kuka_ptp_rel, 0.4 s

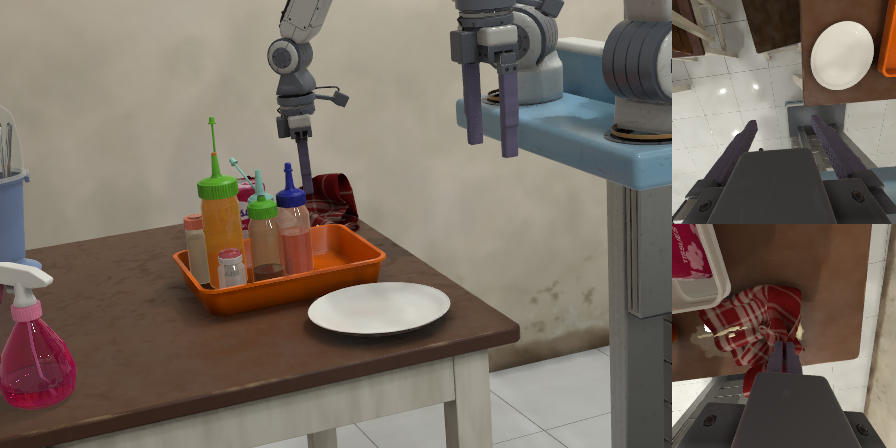R joints 43 42 109 0 31 -28, 578 -466 819, -3 3 -100, -26 -97 -2, 4. L joints 16 0 126 0 55 -16, 561 265 1027, 0 0 -100, 0 -100 0, 80. Torso joints 680. Camera 1149 1455 1316, -29 -92 -28, -94 33 -8

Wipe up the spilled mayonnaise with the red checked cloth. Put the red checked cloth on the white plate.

R: PTP_REL {A1 0.03, A2 -6.11, A3 -0.52, A4 0.04, A5 6.62, A6 -0.07}
R: GRIP(0.0)
